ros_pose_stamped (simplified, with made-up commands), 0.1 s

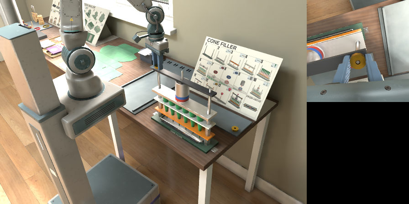R 298 -218 288, 0 0 -100, 28 96 0, 27. Base. Camera -469 -913 832, 59 57 -58, 66 -75 -7
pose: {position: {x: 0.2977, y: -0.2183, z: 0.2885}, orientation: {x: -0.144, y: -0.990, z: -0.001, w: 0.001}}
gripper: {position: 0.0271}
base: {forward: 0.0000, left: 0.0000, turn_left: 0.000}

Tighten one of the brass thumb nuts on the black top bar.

pose: {position: {x: 0.2976, y: -0.2182, z: 0.2887}, orientation: {x: -0.143, y: -0.990, z: 0.001, w: 0.001}}
gripper: {position: 0.0001}
base: {forward: 0.0000, left: -0.0001, turn_left: 0.000}
